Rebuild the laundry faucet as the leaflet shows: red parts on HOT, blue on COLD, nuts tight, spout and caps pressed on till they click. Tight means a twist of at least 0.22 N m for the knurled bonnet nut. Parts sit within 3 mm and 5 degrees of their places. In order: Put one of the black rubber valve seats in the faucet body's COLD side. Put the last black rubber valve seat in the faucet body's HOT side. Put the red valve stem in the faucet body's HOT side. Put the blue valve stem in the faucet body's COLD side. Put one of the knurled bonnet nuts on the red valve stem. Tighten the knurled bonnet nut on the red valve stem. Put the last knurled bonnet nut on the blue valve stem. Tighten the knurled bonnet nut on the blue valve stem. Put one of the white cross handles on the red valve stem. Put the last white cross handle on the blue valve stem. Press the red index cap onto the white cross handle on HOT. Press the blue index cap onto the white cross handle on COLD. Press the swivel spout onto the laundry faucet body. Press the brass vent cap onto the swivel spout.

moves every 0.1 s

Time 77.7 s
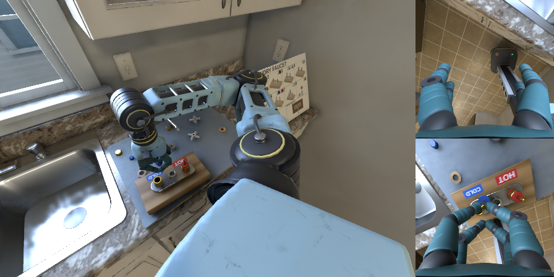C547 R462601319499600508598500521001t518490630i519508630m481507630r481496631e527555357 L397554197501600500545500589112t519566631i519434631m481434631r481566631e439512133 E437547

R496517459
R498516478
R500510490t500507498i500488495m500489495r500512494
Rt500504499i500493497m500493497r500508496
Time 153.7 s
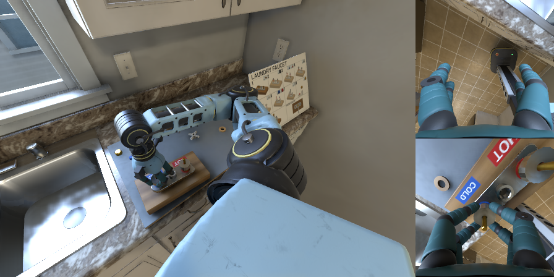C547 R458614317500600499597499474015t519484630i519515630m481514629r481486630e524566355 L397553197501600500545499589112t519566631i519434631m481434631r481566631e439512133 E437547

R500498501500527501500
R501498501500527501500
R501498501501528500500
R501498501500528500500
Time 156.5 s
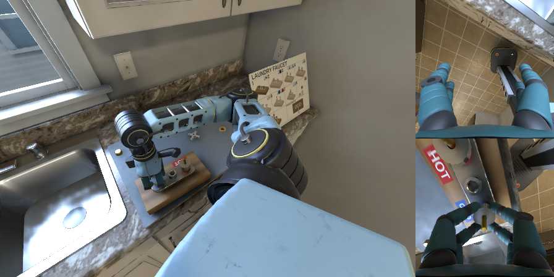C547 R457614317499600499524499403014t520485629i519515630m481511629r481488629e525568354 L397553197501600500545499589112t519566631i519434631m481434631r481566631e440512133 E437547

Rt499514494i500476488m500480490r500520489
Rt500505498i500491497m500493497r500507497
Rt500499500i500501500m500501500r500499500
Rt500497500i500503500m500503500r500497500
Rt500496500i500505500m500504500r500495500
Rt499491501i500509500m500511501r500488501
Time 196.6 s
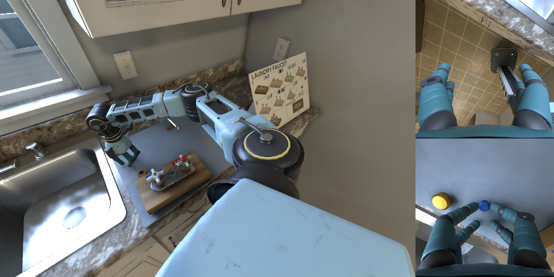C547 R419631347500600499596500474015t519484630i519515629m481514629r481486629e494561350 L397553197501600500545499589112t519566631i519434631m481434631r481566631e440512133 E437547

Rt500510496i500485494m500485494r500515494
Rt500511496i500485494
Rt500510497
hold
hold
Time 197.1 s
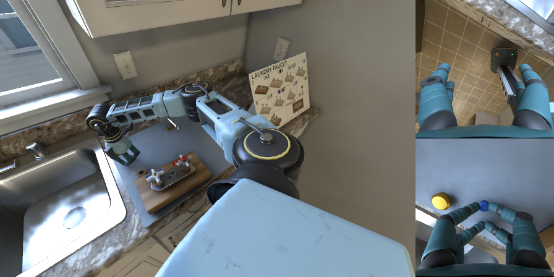C547 R419631347500600499596500474012t519485629i519513629m481506627r481494627e494561350 L397553197501600500545499589112t519566631i519434631m481434631r481566631e440512133 E437547

R502490500
R504479498
R514467488
R526461477500499500500
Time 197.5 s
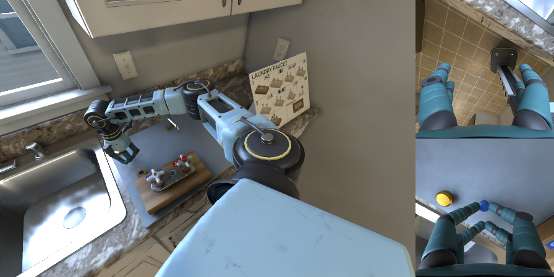C547 R419628346500600499596500474012t519485630i519514629m481506627r481494627e496559351 L397553197501600500545499589112t519566631i519434631m481434631r481566631e440512133 E437547

R539457465500498500500
R547455458500497500500
R553454454500497499500
R555454452499497499500e533481508
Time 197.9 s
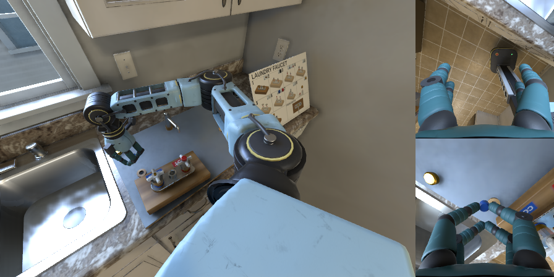C547 R432613334499600500597501476012t519485630i519514629m481506627r481494627e507554355 L397553197501600500545499589112t519566631i519434631m481434631r481566631e440512133 E437547

R556456451499497499500
R556461451499497498500
R554470454499497498500
R549480459499497498500
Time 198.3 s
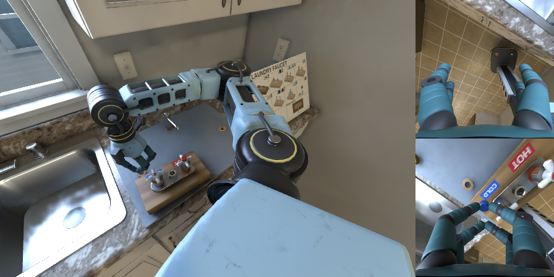C547 R449600319498600500598502479012t519485630i519514629m481506627r481494627e517549357 L397553197501600500545499589112t519566631i519434631m481434631r481566631e440512133 E437547

R536497471
R521510483
R510513493
R504509497
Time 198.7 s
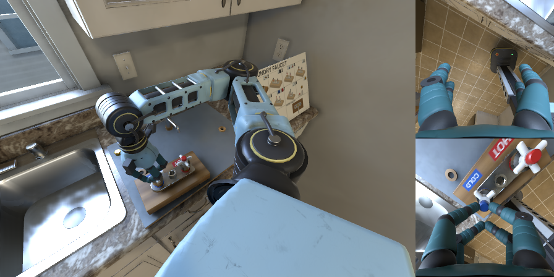C547 R458601312500600500598500481012t519485630i519514629m481506627r481494627e520550357 L397553197501600500545499589112t519566631i519434631m481434631r481566631e439512133 E437547

hold
hold
hold
hold
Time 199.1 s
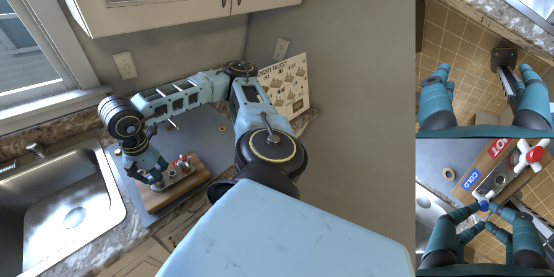C547 R458602312500600499598500481012t519485630i519514629m481506627r481494627e520550357 L397553197501600500545499589112t519566631i519434631m481434631r481566631e440512133 E437547

hold
hold
R501500500t500512496i500481491m500489495r500511495
R500501500t500512495i500480490
R500503500t500514495i500479490m500488494r500512494
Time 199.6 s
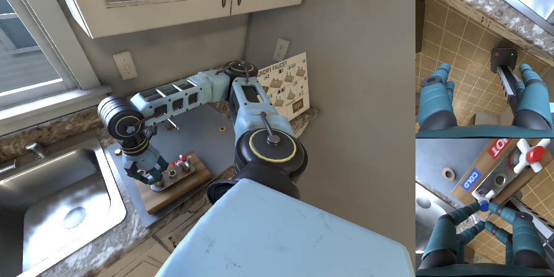C547 R458602312500600499598500481012t519485630i519514629m481506627r481494627e520550357 L397553197501600500545499589112t519566631i519434631m481434631r481566631e440512133 E437547

R500504500
R500504499
R500504499r500512494
R501504499
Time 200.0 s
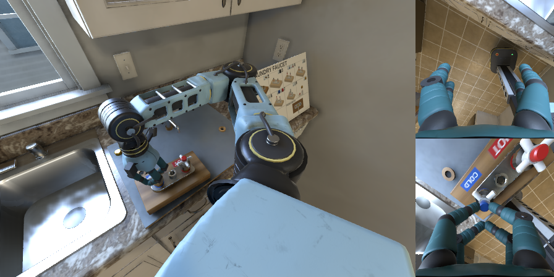C547 R458603312500600499598500481012t519486630i519514629m481506627r481495627e520550357 L397553197501600500545499589112t519566631i519434631m481434631r481566631e440512133 E437547

R501505499
R502504500
R501503500
hold
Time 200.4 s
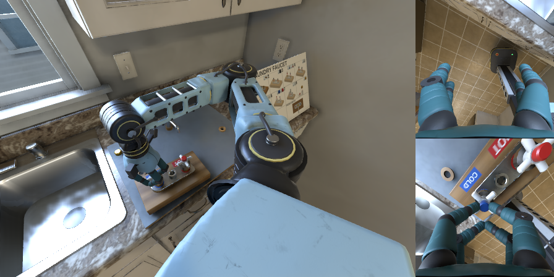C547 R458604312500600499598500481012t519486630i519514629m481506627r481495627e520551357 L397553197501600500545499589112t519566631i519434631m481434631r481566631e440512133 E437547

hold
Rt500516493i500474487m500483491r500517491
Rt500525486i500463475m500472480r500528480
R501503500t500526485i500461473m500470478r500529478
R501504500t500527485i500461472m500470477r500530477
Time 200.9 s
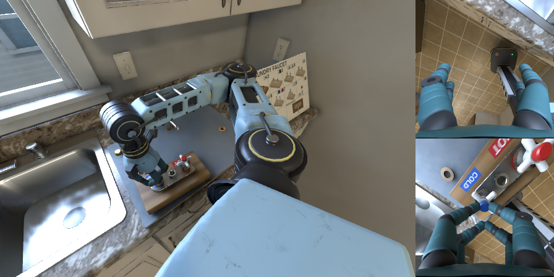C547 R458605312500600499598500481011t519486629i519513629m481505627r481495627e520551357 L397553197501600500545499589112t519566631i519434631m481434631r481566631e440512133 E437547

R501505499
R501505499
hold
R501505499
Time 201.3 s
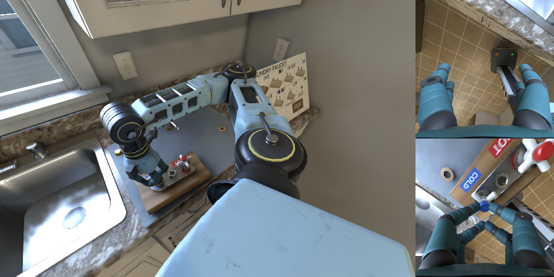C547 R458605312500600500598500481010t519487629i519513629m481505627r481495627e520551357 L397553197501600500545499589112t519566631i519434631m481434631r481566631e439512133 E437547

R501504499
hold
hold
hold
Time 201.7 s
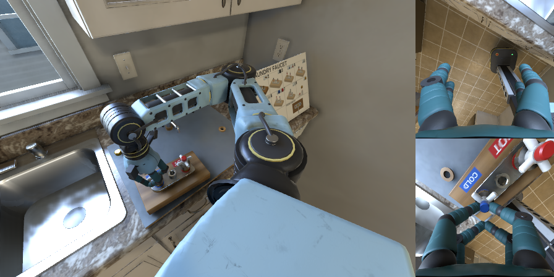C547 R458606312500600500598500481010t519487629i519513629m481505627r481495627e520551357 L397553197501600500545499589112t519566631i519434631m481434631r481566631e439512133 E437547

R501501499
R501500499t500520490i500468481m500476484r500524484
Rt500507497i500488495m500491495r500509495
Rt500499500i500501500m500501500r500499500
Rt500497500i500503500m500503500r500497500
Rt500496500i500504500m500504500r500496500
Ri500503500
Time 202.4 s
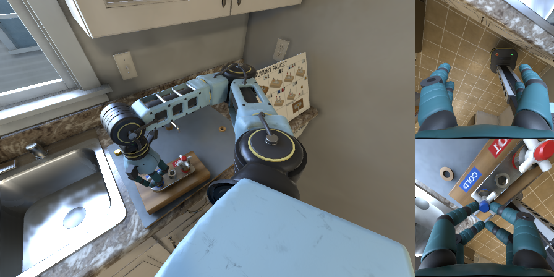C547 R458606312500600499598500481017t519483629i519516630m481508627r481492627e520551357 L397553197501600500545499589112t519566631i519434631m481434631r481566631e440512133 E437547

Rm500504500r500496500
Rt500498501i500502501m500508502r500491502
R501498500t499498501i500503501m500509503r500490503
R501489501t499497501i500503501m500509503r500491503
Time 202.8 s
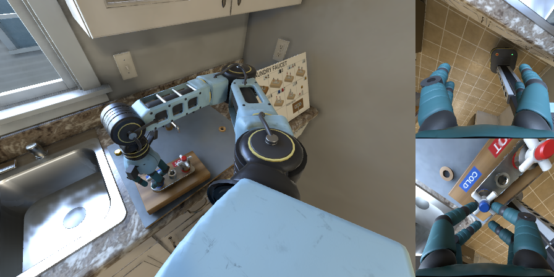C547 R458606312500600499598500481023t519480630i519519630m481515629r481484629e520551357 L397553197501600500545499589112t519566631i519434631m481434631r481566631e440512133 E437547

R501480505500502500500t500493501i500508501m500511502r500489502
R500476519500514500500m500509501
R499479536500529500500
R498487553500542500500t500498500
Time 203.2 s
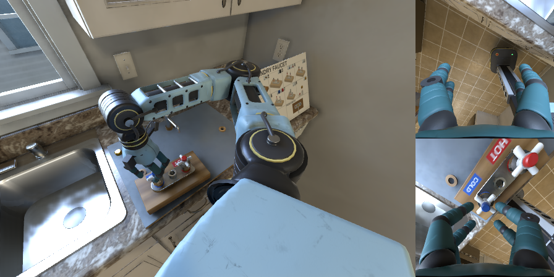C547 R457599317500600499595500469036t519474631i519526631m481525631r481475631e523549357 L397553197501600500545499589112t519566631i519434631m481434631r481566631e440512133 E437547

R498495564500550501500
R498501570500555501500r500499500
R498504572501559501500
R498505574501562501500
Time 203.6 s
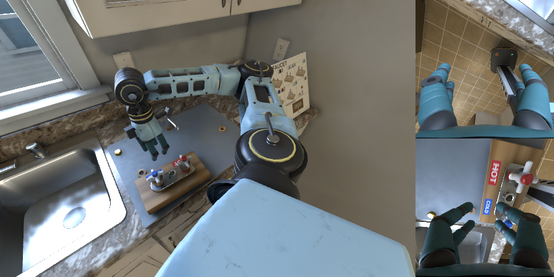C547 R455599337499600498564500423038t519473631i519527631m481526631r481473631e530549357 L397553197501600500545499589112t519566631i519434631m481434631r481566631e440512133 E437547

R499505576501563501500
R500505577501564501500e503498501
R500504578501563501500e497497501
R499504577501563501500
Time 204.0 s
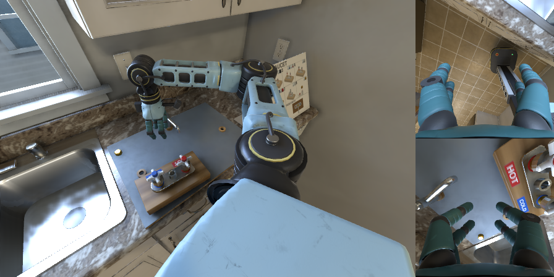C547 R454600362498600499501499400038t519473631i519527631m481527631r481473631e532549356 L397553197501600500545499589112t519566631i519434631m481434631r481566631e440512133 E437547

R499505576502563501500
R499506572502562501500
R499507565502557501500
R499510550502543501500
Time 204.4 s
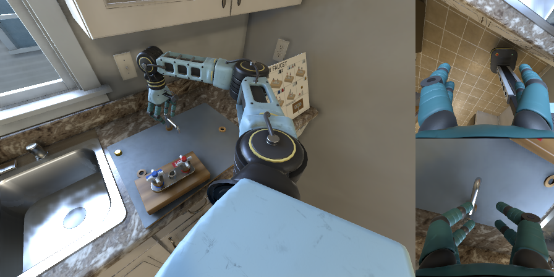C547 R453602383498600501445499417038t519473631i519527631m481527631r481473631e526550357 L397553197501600500545499589112t519566631i519434631m481434631r481566631e440512132 E437547

R499513533502527501500
R500511518
hold
R501502502501502500500
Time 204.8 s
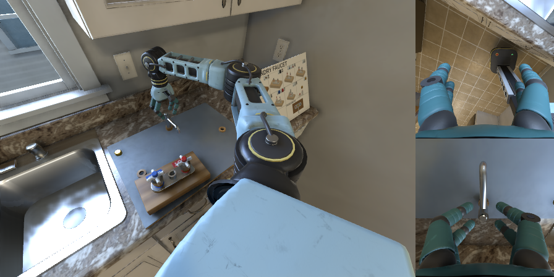C547 R452606394497600502422499437038t519473631i519527631m481527631r481473631e523551357 L397553197501600500545499589112t519566631i519434631m481434631r481566631e440512132 E437547

hold
R500500499
hold
hold
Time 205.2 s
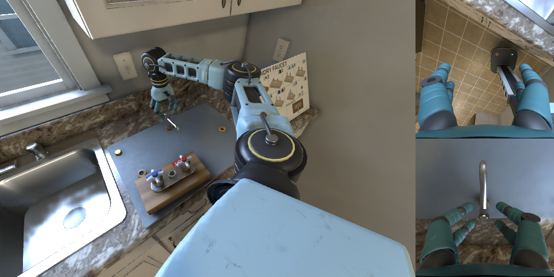C547 R452606395498600503422500438038t519473631i519527631m481527631r481473631e522551357 L397553197501600500545499589112t519566631i519434631m481434631r481566631e440512132 E437547

hold
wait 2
R503505499501499500500
R505512500501498500500
R505518500
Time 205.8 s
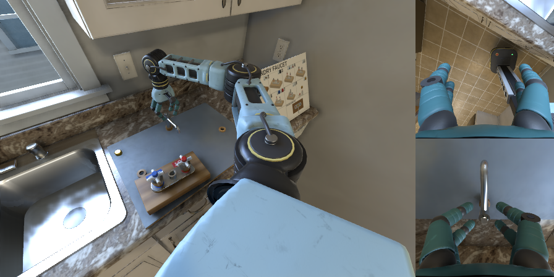C547 R453608395498600503422500437038t519473631i519527631m481527631r481473631e523551357 L397553197501600500545499589112t519566631i519434631m481434631r481566631e440512133 E437547

R504521500
R502521500
R502520500
R501514499
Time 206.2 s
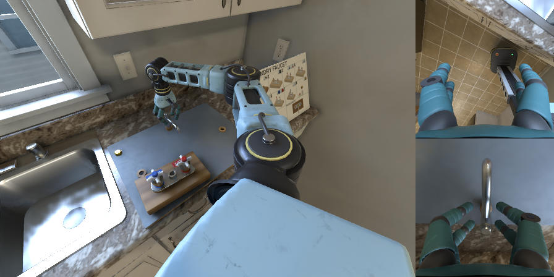C547 R454615395498600503423500436038t519473631i519527631m481527631r481473631e523553357 L397553197501600500545499589112t519566631i519434631m481434631r481566631e440512132 E437547

hold
R501503499
Rt500506500i500494500m500495500r500506500
Rt500512500i500488500m500489500r500512500
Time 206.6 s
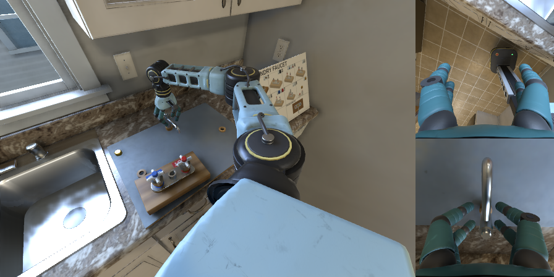C547 R454616395498600504423500436032t519476631i519524631m481524631r481476631e523553357 L397553197501600500545499589112t519566631i519434631m481434631r481566631e440512132 E437547

Rt500512500i500488500m500489500r500512500
Rt500503499i500495498m500496499r500505499
Rt500503498i500491496m500490496r500509496
Rt500508496i500483492m500481492r500518492
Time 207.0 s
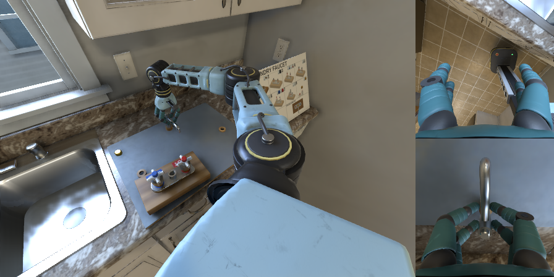C547 R454616395498600504423500436013t519485630i519514629m481518630r481482631e523553357 L397553197501600500545499589112t519566631i519434631m481434631r481566631e440512132 E437547

Rt500512494i500480490m500477489r500522489
Rm500478490
Rt500509496i500484492r500522489
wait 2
Rr500522490
hold
R501497498
hold
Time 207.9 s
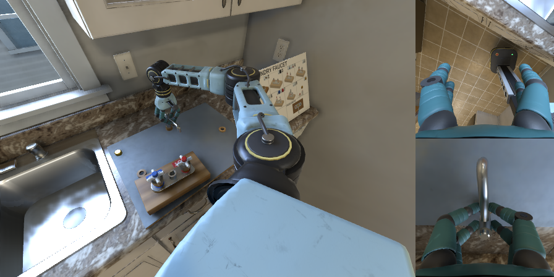C547 R454616395497600504423500436009t519486628i519512629m481517630r481483630e523553357 L397553197501600500545499589112t519566631i519434631m481434631r481566631e440512132 E437547

hold
hold
hold
R501486498
R502474497500498500500
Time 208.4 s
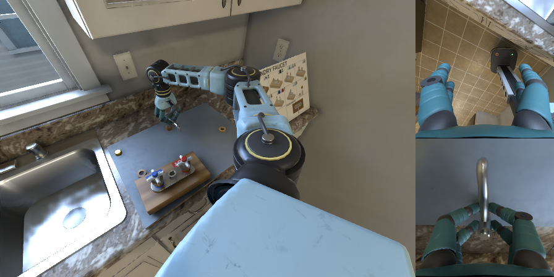C547 R454616395497600504423500436009t519486628i519512629m481517630r481483630e524553357 L397553197501600500545499589112t519566631i519434631m481434631r481566631e440512132 E437547

R503463492500492500500
R505460484499482500500
R506467474499466499500
R507477464499451498500
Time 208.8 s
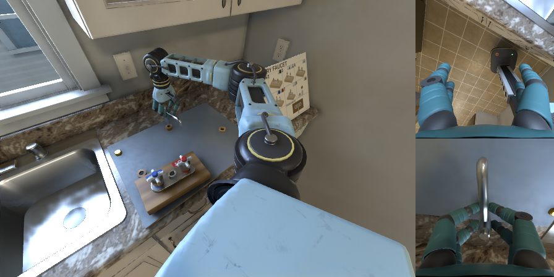C547 R454605391497600503434500425009t519486628i519512629m481517630r481483630e527551357 L397553197501600500545499589112t519566631i519434631m481434631r481566631e440512132 E437547

R507484457499440497500
R507488452498435497500
R508488449499433497500
R509487447499432498500
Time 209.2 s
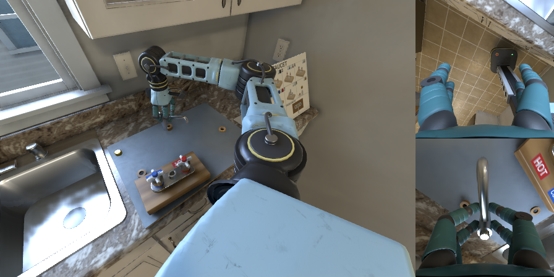C547 R457600377499600501494501400009t519486628i519512629m481517630r481483630e532550356 L397553197501600500545499589112t519566631i519434631m481434631r481566631e440512132 E437547

R510484445499432499500
R511481445499432499500
R510480447499432499500
R509480448499432499500
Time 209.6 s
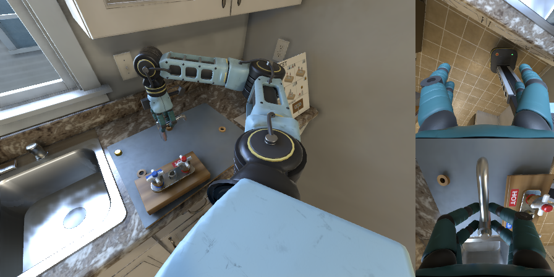C547 R460595359499600500562501422009t519486628i519512629m481517630r481483630e537549355 L397553197501600500545499589112t519566631i519434631m481434631r481566631e439512133 E437547

R509481449499432499500
R510481450499432499500e502494499 Le500500500
R509481453499431500500e500493499
R508482455499432500500
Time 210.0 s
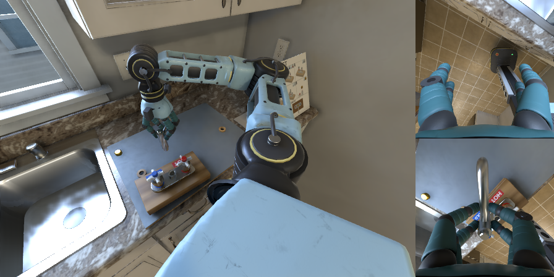C547 R464589344500600500599500484009t519486628i519512629m481517630r481483630e538547355 L397553197501600500545499589112t519566631i519434631m481434631r481566631e440512133 E437547

R509483454499436500500
R509488453499443499500
R507503463500458500500
R504520475500473499500
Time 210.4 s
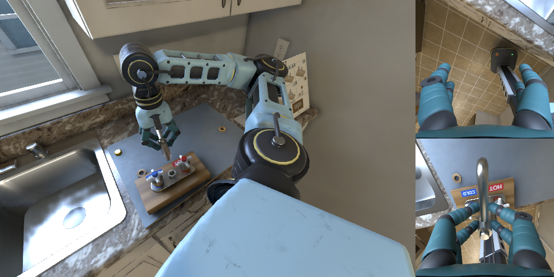C547 R467585331500600500589500545009t519486628i519512629m481517630r481483630e536546356 L397553197501600500545499589112t519566631i519434631m481434631r481566631e440512133 E437547

R502530487499486500500
R501531494499493500500
R502522497
R502512498
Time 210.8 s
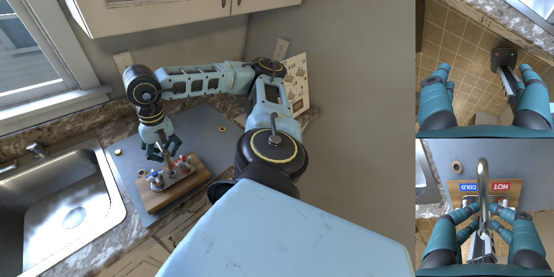C547 R467594328501600500583500556009t519486628i519512629m481517630r481483630e537548355 L397553197501600500545499589112t519566631i519434631m481434631r481566631e440512133 E437547

hold
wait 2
Rt500508497m500478489r500522489
hold
hold
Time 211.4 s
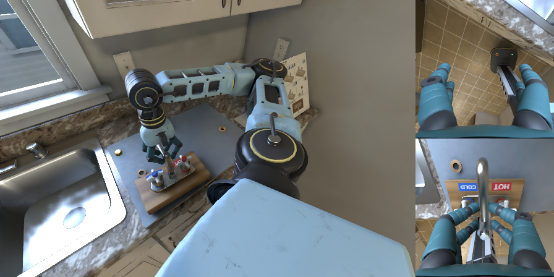C547 R467596328501600500583500556009t519486629i519512628m481517630r481483630e537548355 L397553197501600500545499589112t519566631i519434631m481434631r481566631e440512133 E437547

hold
hold
R501500500
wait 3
R500500500t500511495i500481490m500476489r500524488
R500500501499501502500t500513494i500479488m500474487r500526486
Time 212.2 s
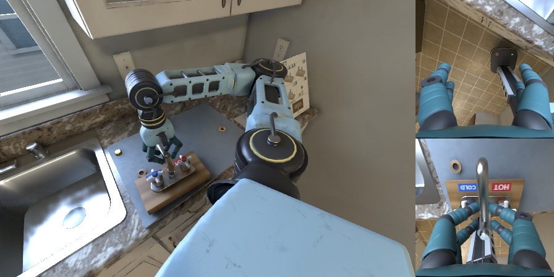C547 R467596328500600500583500556009t519486628i519512628m481517630r481483630e537548355 L397553197501600500545499589112t519566631i519434631m481434631r481566631e440512133 E437547

R500500502497501503500i500478488m500473487r500527486
R501501502
R501503501
R501505500
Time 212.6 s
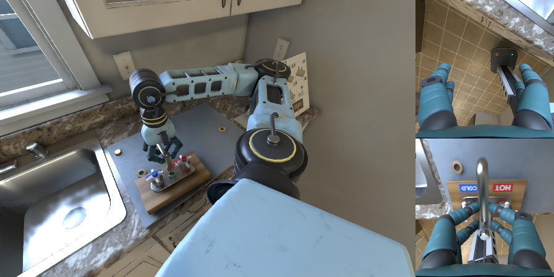C547 R467597329498600497583503555009t519487628i519512628m481517630r481483630e539548355 L397553197501600500545499589112t519566631i519434631m481434631r481566631e439512133 E437547

R501506500
R501506500
R501505500
R501505500
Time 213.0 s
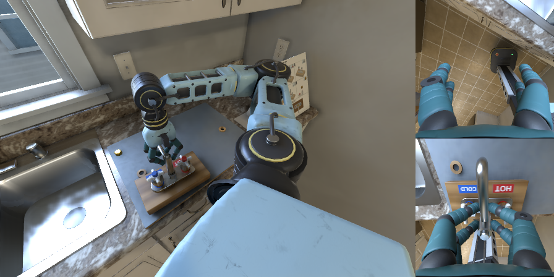C547 R467599329498600497583503555009t519487628i519512628m481517630r481483630e540548355 L397553197501600500545499589112t519566631i519434631m481434631r481566631e440512133 E437547

R501506499
R501499499
hold
hold
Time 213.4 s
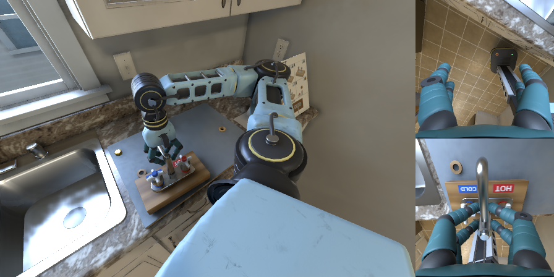C547 R467599329498600497583503555009t519487628i519511628m481517630r481483630e539549355 L397553197501600500545499589112t519566631i519434631m481434631r481566631e439512133 E437547

hold
hold
R501496499
R501494500
R500494500
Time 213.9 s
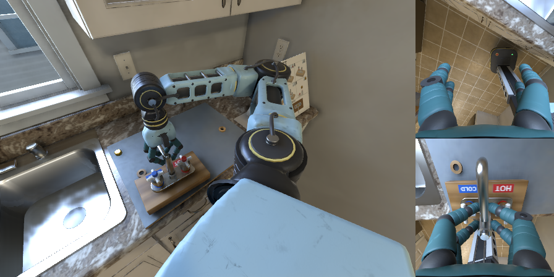C547 R467598329498600497583503555009t519487628i519512628m481517630r481483630e539548355 L397553197501600500545499589112t519566631i519434631m481434631r481566631e439512133 E437547

hold
hold
hold
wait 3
R501500499501500501500
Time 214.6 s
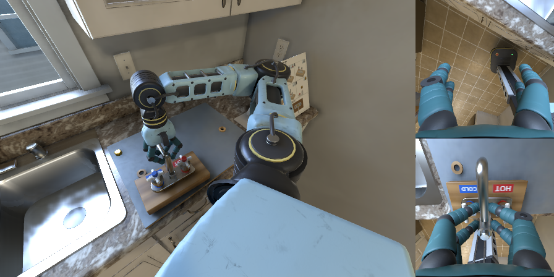C547 R466598329498600497583503555009t519487628i519512628m481517630r481483630e539548355 L397553197501600500545499589112t519566631i519434631m481434631r481566631e440512133 E437547

R501501499504500503500
R501502499505501503500
R501503499
R501504498
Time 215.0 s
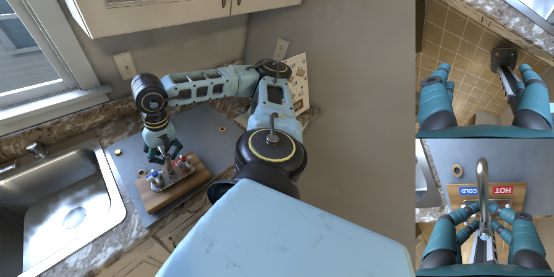C547 R466599329495600501584503555009t519487628i519512628m481517630r481483630e540548355 L397553197501600500545499589112t519566631i519434631m481434631r481566631e439512133 E437547

R501505499
R501506499
R501499500
hold
